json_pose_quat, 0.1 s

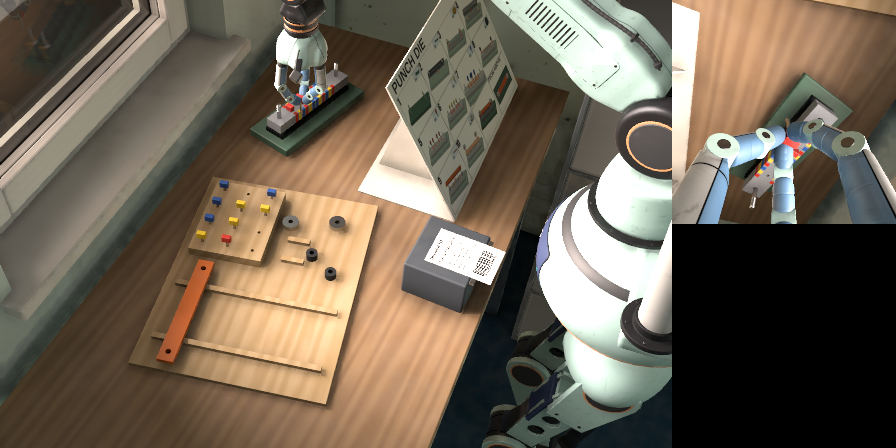R 607 -125 127, -1 1 -100, 98 -19 -1, 4, tips 0 -8 146, 11 6 146, -9 5 146. Base. Camera 85 963 1149, 25 -61 -75, -92 -40 1
{"arm": {"position": [0.607, -0.125, 0.127], "rotation": [0.005, -0.771, -0.636, 0.001], "gripper": 0.004, "thumb": [0.000, -0.008, 0.146], "index": [0.011, 0.006, 0.146], "middle": [-0.009, 0.005, 0.146]}, "base": [0.000, 0.000, 0.000]}

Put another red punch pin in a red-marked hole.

{"arm": {"position": [0.615, -0.183, 0.124], "rotation": [-0.001, -0.791, -0.612, 0.001], "gripper": 0.000, "thumb": [0.000, -0.005, 0.145], "index": [0.002, 0.005, 0.142], "middle": [0.000, 0.004, 0.142]}}
